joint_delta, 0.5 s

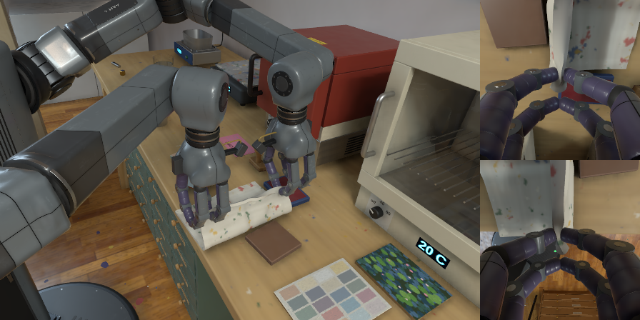R joints 99 18 -89 108 100 -92 133, 503 104 87, -2 -2 -100, 74 -67 0, 1, tips 22 -12 174, 22 8 173, -22 7 173, -22 -7 173. L joints -50 134 43 87 -68 76 166, 656 267 87, 7 8 -99, -73 68 0, 2, tips 22 11 175, 22 -10 175, -22 -8 174, -22 7 174. Torso joints 539. Camera 694 -369 568, -20 81 -56, 96 27 5

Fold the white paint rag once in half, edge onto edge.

R491453482531484533566499t500517492i500477489m500479489r500521489 L550393455603438497518498t500491496i500513494m500509496r500490496
